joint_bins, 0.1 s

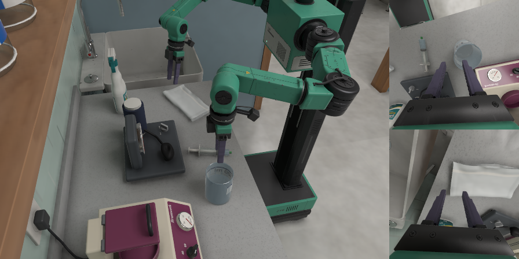R joints 102 39 -119 80 -76 59 -168, 522 -121 70, 17 13 -98, -40 91 5, 40. L joints 82 75 -74 97 89 -98 13, 457 410 155, 0 0 -100, 14 99 0, 40. Torso joints 785. Camera 645 971 812, -14 -71 -69, -98 20 0

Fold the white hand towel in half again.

123 127 128 125 127 124 125 127 128 128 128 128 128 128 128 128 128
